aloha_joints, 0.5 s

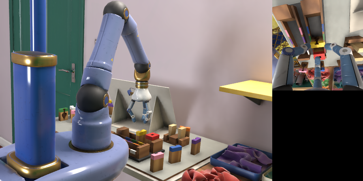R joints -23 22 -7 116 -1 44 55, 440 103 146, -2 -7 -100, 79 -61 2, 45, tips 0 -30 147, 26 16 147, -26 15 146. Torso joints 575. Base. Camera -627 -831 574, 72 66 -20, 68 -73 6
[-0.404, 0.392, -0.122, 2.024, -0.014, 0.770, 0.964, 0.31, 0.000, -0.030, 0.147, 0.026, 0.016, 0.147, -0.026, 0.015, 0.146, 0.575, 0.000, 0.000, 0.000]

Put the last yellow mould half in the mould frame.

[-0.443, 0.364, -0.182, 1.972, 0.056, 0.824, 1.239, 0.31, 0.000, -0.031, 0.146, 0.026, 0.016, 0.147, -0.026, 0.015, 0.147, 0.575, 0.000, 0.000, 0.000]
